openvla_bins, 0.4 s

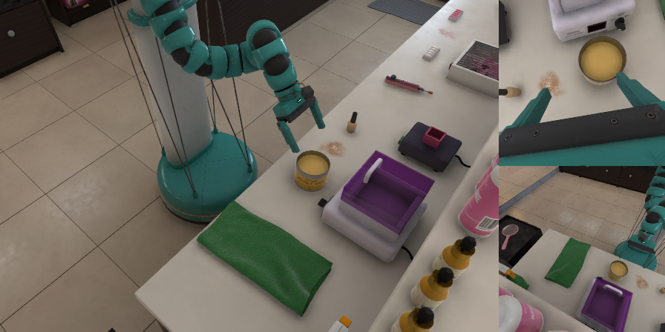R 160 -82 1017, 44 82 38, -66 58 -48, 110. Camera 1683, -1 -65 -76

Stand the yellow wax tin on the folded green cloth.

130 166 125 127 135 136 255
